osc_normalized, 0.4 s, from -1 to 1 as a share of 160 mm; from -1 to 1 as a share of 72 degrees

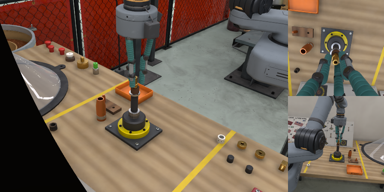R 402 411 188, 0 -1 -100, -78 -62 0, 21. Base. Camera 55 963 558, 42 -73 -55, -85 -52 4

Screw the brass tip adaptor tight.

[-0.001, 0.003, 0.000, 0.005, 0.005, 0.670, 0.66, 0.000, 0.000, 0.000]
